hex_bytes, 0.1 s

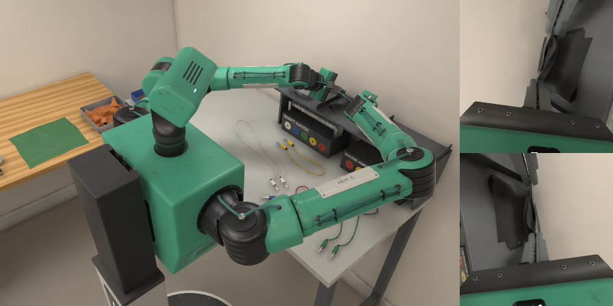R 479 781 1200, 38 47 80, 42 -85 31, 2. L 414 772 1286, 83 47 29, -38 87 -32, 2. Base. Camera 1891, 0 64 77, 100 0 0

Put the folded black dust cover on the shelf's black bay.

8027957FD7F17FC7F4FFF7FC86A7F68137FE805FFF800800800
